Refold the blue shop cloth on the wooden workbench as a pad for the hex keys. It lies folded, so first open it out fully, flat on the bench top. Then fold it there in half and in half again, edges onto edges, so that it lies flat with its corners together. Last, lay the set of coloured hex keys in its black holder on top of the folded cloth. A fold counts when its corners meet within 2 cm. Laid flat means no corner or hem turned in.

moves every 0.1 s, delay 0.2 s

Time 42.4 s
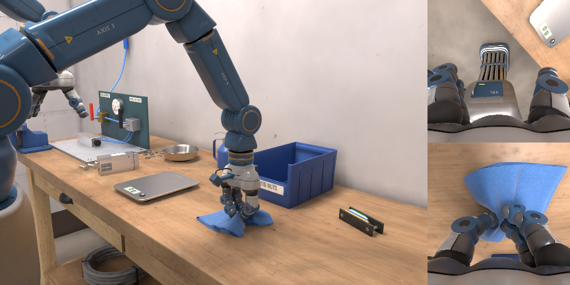C513 R516592442501600499440502580002t500488614i515511616m485512616e476477418 L394538480500600500600500497115t500572616i515429617m485429617e354450423

Rt500508495m500493496
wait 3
R499494501t500507496i499494497m500494497
R498488503t500506496i499495497m500495497
R497484504
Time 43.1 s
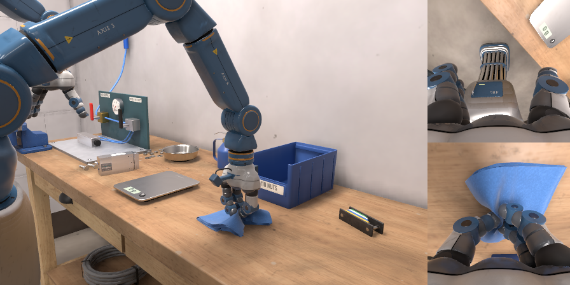C513 R516592442501600498440502580000t500491613i516508615m484509615e475476417 L394538480500600500600500497115t500572616i515429617m485429617e354450423

R496482504t500505496i499495497
R497485503t500505497m501496498
R498490502i499496498
R499495501
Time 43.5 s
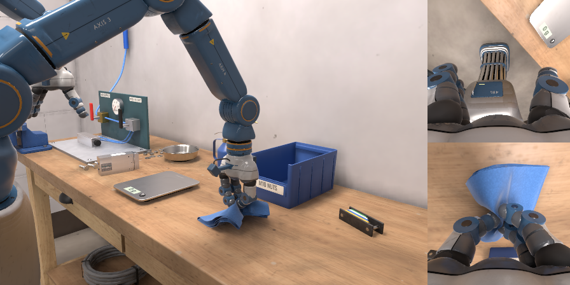C513 R515585444501600499440502580000t500490613i516508615m484509615e473471416 L394538480500600500600500497115t500572616i515429617m485429617e354450423

hold
R500499500
hold
Rt500505497
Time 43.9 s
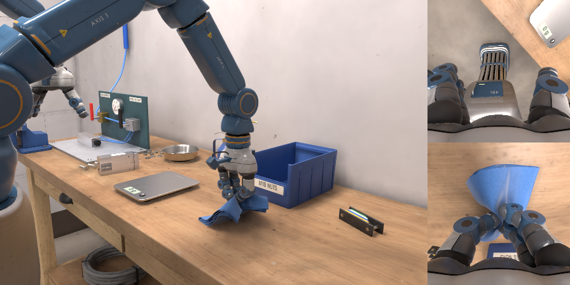C513 R514583445501600499440502580000t500490613i516509615m484509615e472470416 L394538480500600500600500497115t500572616i515429617m485429617e354450423

Rm500497498
R499495500t500503498i499497499m500498498
R496489500t500502499i499498500m500499499
R493480501t500501499
R491473502t500501500i499499500m501499500
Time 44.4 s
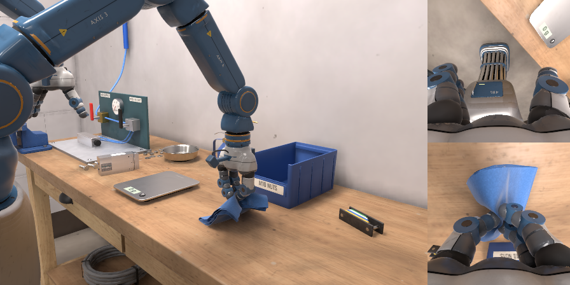C513 R514581445501600499440502580000t500490613i516509616m484510615e471469416 L394538480500600500600500497115t500572616i515429617m485429617e354450423

R489467502m501500500
R488464502t500501500
R489466502i499499501
R490470502
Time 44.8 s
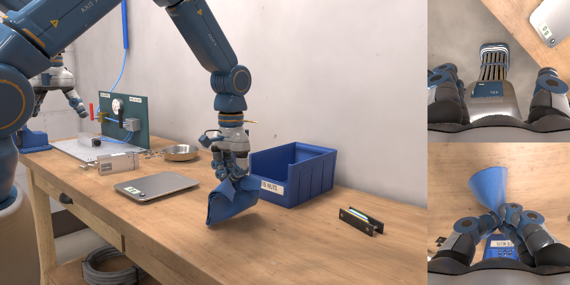C513 R509567446501600499440502580000t500490614i516509617m484510616e465459411 L394538480500600500600500497115t500572616i515429617m485429617e354450423

R493477501
R495484500
R498492500
R499497500
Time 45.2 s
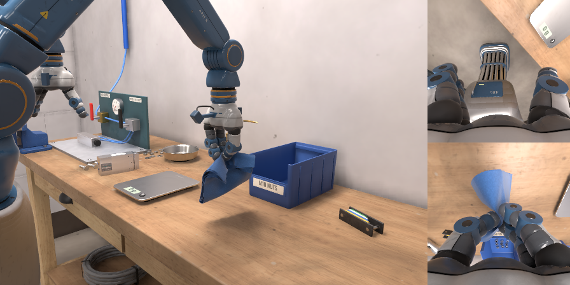C513 R506556447501600499440502580000t500490614i515509618m484510616e461453406 L394538480500600500600500497115t500572616i515429617m485429617e354450423

hold
R500500500
hold
hold
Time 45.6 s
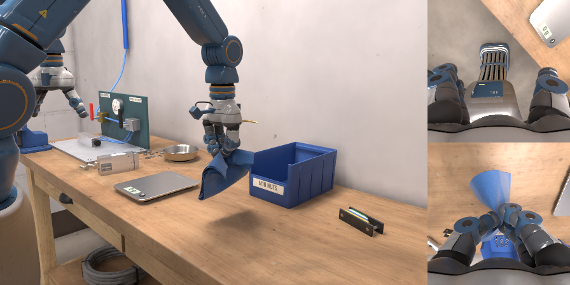C513 R506555447501600498440502580000t500490614i515509618m484510616e460453406 L394538480500600500600500497115t500572616i515429617m485429617e354450423

Rt500500499
hold
hold
hold
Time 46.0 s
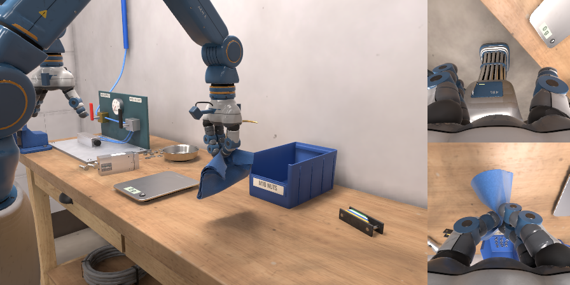C513 R506556447501600499440502580000t500490614i515509618m484510616e460453406 L394538480500600500600500497115t500572616i515429617m485429617e354450423

hold
Rt500500501
hold
hold
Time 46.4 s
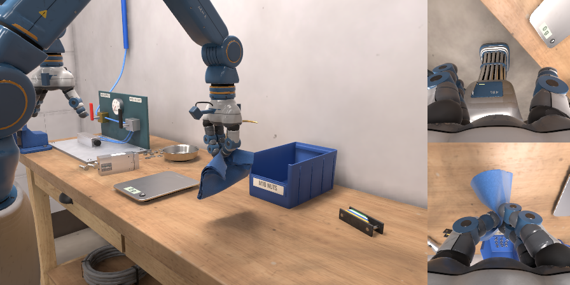C513 R506556447501600499440502580000t500489614i515508618m484510616e460453406 L394538480500600500600500497115t500572616i515429617m485429617e354450423

hold
hold
hold
hold
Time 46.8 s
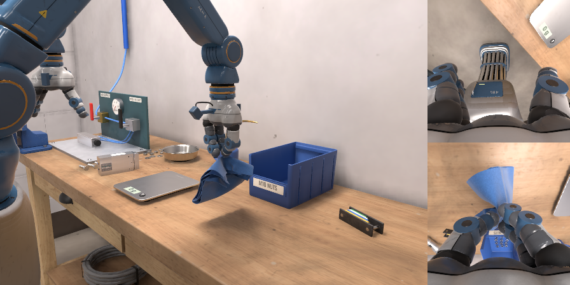C513 R506556447501600499440502580000t500489614i515508618m485510616e460453406 L394538480500600500600500497115t500572616i515429617m485429617e354450423

Rt500499501i500502502m500501503
Rt500502501i500498501m500498504
Rm500496503
R499502498501499499500t500494501i500501500m500500501
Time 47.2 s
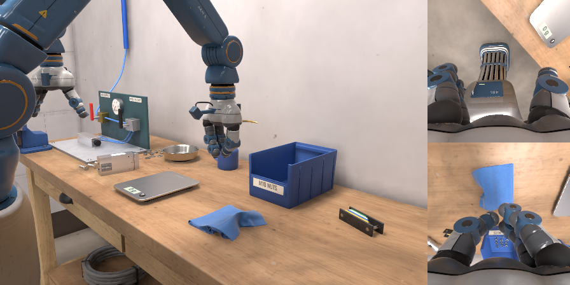C513 R506555447501600499440502580000t500489615i515509619m485511619e460453406 L394538480500600500600500497115t500572616i515429617m485429617e354450423

R498508494502499498500t500487500i500513498m500511497
R496515488504499496500t500480502i500519499m500517499
R494523481506498493500t500483500i500523500m500522499
R492530475508498491500t500483500i500522500m500520500
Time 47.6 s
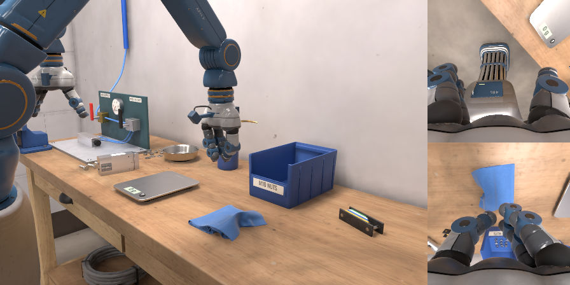C513 R505559444504600502439501579013t500480616i515515618m485515618e460452405 L394538480500600500600500497115t500572616i515429617m485429617e354450423

R490536472510498490500t500481499i500521499m500518499
R490537472510497489500t500479499i500521499m500519499
R491533474509497490500t500483499i500518499m500519499
R493527478508498492500
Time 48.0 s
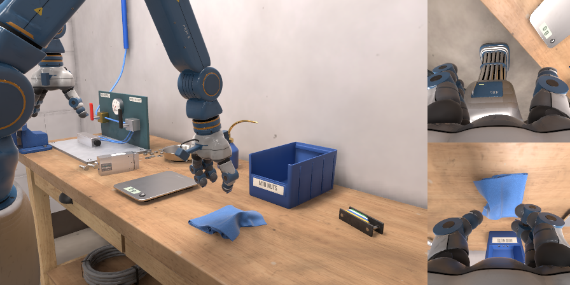C513 R501575432519597516436500577057t500458616i515539618m485537618e463453402 L394538480500600500600500497115t500572616i515429617m485429617e354450423

R495519484506499494500t500495500
R496512490503499496500
R498505496
R500501499
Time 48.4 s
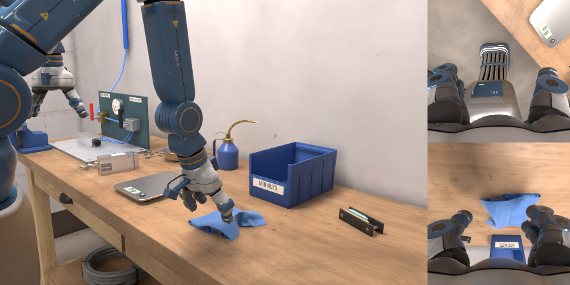C513 R498584425528593524434500575079t500448616i515550617m485550617e468458403 L394538480500600500600500497115t500572616i515429617m485429617e354450423

hold
R500500499
R501500500500500501500t500504500i500495500m500496500
R505501501497500504500t500509500i500490500m500490500
R510502502494500508500t500512500i500487500m500487500
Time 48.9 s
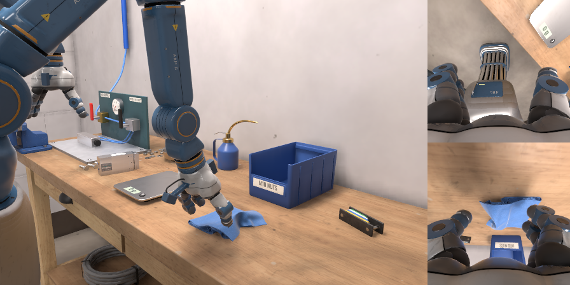C513 R498585425528593524434500575080t500448616i515550617m485550617e469458403 L394538480500600500600500497115t500572616i515429617m485429617e354450423

R513503503493500511500t500512500i500488500m500488500
R514502503492500512500t500512500i500488500m500488500
R514502502491499512500t500512500i500488500m500488500
R513502503492499511500t500512500i500488500m500488500e513514499
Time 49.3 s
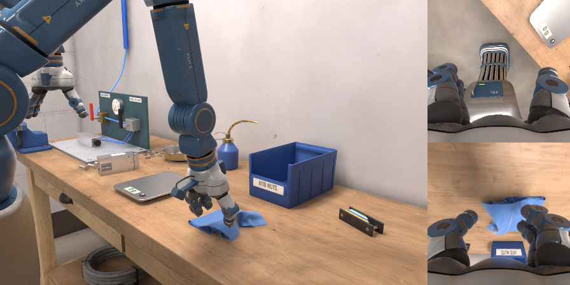C513 R502586426515598516434498575056t500460616i515538617m485538617e473461398 L394538480500600500600500497115t500572616i515429617m485429617e354450423

R511502503494500510500t500504499i500497500m500497500
R507501502495500507500t500501500i500499500m500499500
Rt500502500i500498500m500498500
R501500500499500501500t500508497i500493498m500493498
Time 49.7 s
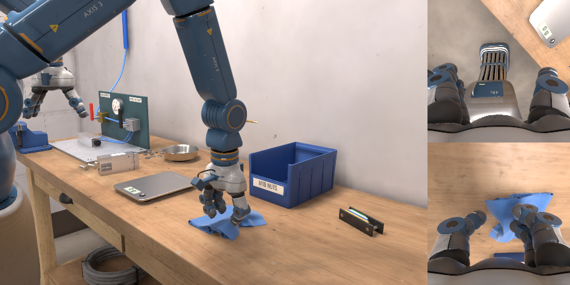C513 R508587427499600505434496575036t500470616i515529617m485529617e478466398 L394538480500600500600500497115t500572616i515429617m485429617e354450423

Rt500503500i500497500m500497500
Rt500505499i500496499m500496499
Rt500498501i500501501m500501501
Rt500499501i500501501m500500501
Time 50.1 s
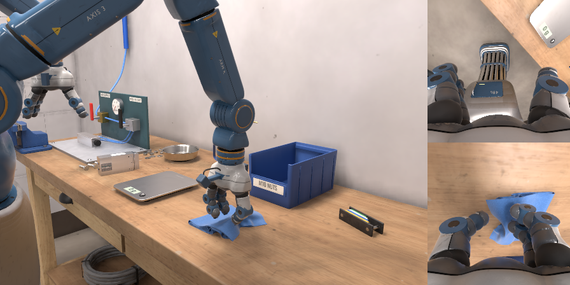C513 R508587427497600503434496575029t500474615i515525617m485525617e478467398 L394538480500600500600500497115t500572616i515429617m485429617e354450423

R500501500i500500501
R501507501
R502513502
R502514502
R501512501
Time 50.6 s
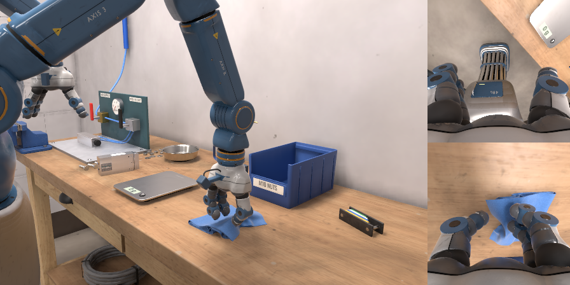C513 R509589427497600503434496575029t500473616i515525618m485525618e480469400 L394538480500600500600500497115t500572616i515429617m485429617e354450423

R500510500
R499508500
hold
R500501500
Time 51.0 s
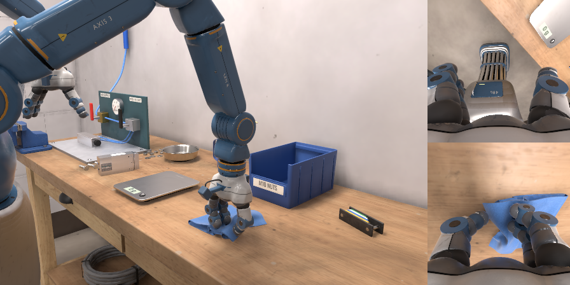C513 R509594428497600503434496575029t500473616i515525618m485525618e482473401 L394538480500600500600500497115t500572616i515429617m485429617e354450423

hold
hold
R500501500m500500499
R500503500t500503500i500498500m500497500
R499502501t500503499i500497499m500497499
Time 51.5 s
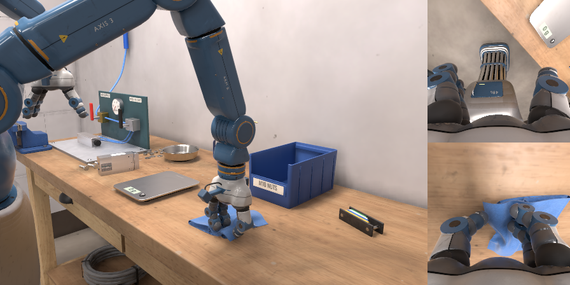C513 R509595428497600503434496575029t500473616i515525618m485525617e482473401 L394538480500600500600500497115t500572616i515429617m485429617e354450423

R498501501t500502500i500497500m500498500
R498501502i500499500
R498501502t500506497i500496498m500496498
R498500502t500512494i500491496m500491496
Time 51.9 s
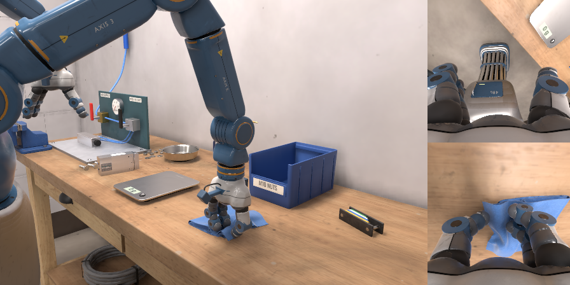C513 R508595429497600503434496575024t500476616i515521617m485522617e482473402 L394538480500600500600500497115t500572616i515429617m485429617e354450423

R498500502t500514492i500489495m500489495
Ri500492496
Rt500506498i500494498
hold
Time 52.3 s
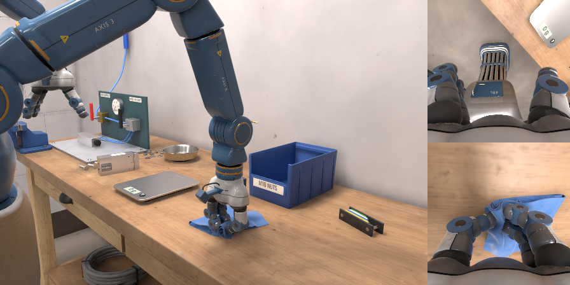C513 R508596430497600503434496575003t500488610i515513613m485513613e482473403 L394538480500600500600500497115t500572616i515429617m485429617e354450423

Rm500497500
Rt500503499i500496498m500497499
hold
R500499500t500504499i500495498m500496499
Rt500504498
hold
R500499499t500505497i500494497m499495498
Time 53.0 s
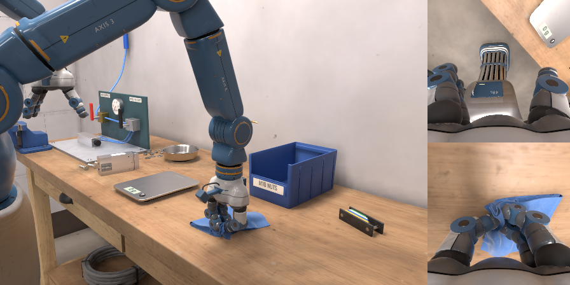C513 R508595430497600503434496575000t500490611i515512614m485511613e481473403 L394538480500600500600500497115t500572616i515429617m485429617e354450423

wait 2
R500500500i500494497
Rt500506497
hold
Ri500494496m500495497
R500499500
R500494501i500494497m500495498
R499487503t500505497m500496498
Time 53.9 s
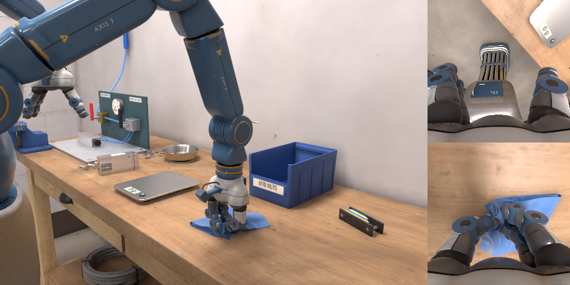C513 R508595429497600503434496575000t500490612i516511615m485510614e481473402 L394538480500600500600500497115t500572616i515429617m485429617e354450423

R498480505
R498476506
R499474506
R499476506
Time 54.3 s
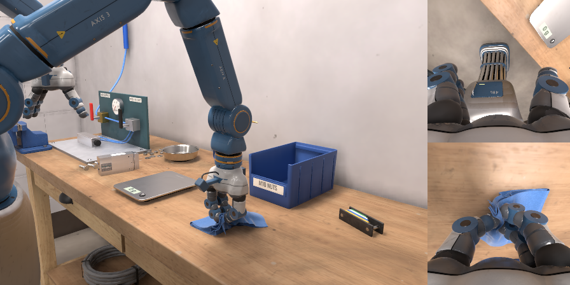C513 R507587431497600503434496575000t500490612i516510615m484510614e478468401 L394538480500600500600500497115t500572616i515429617m485429617e355450423

R499481505
R500487503
R500493502
hold
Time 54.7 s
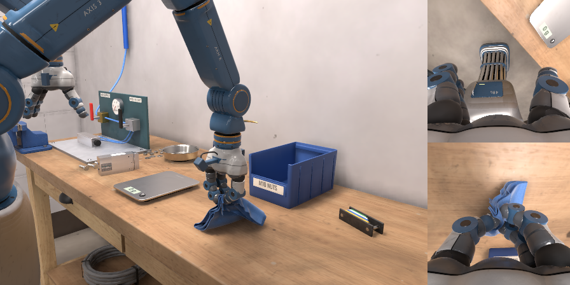C513 R507578434497600503434496575000t500490612i516510615m484510614e474463399 L394538480500600500600500497115t500572616i515429617m485429617e355450423

hold
hold
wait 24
R501509497
R502518494
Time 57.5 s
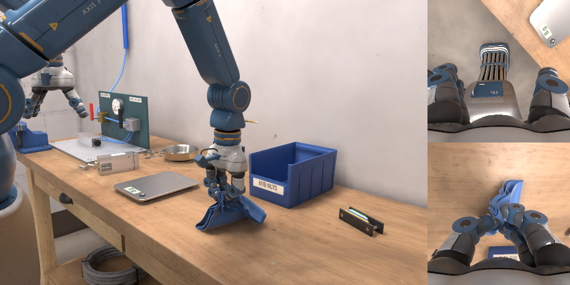C513 R507578434497600503434496575000t500490612i516510615m484510614e474462399 L394538480500600500600500497115t500572616i515429617m485429617e354450423

R502524492
R502526491
R501524492
R500519495
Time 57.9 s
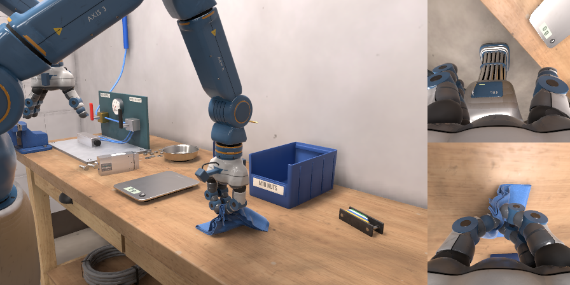C513 R508588431497600503434496575000t500490612i516510615m484510614e479468401 L394538480500600500600500497115t500572616i515429617m485429617e354450423

R500515498
R500513499
R500508499
hold
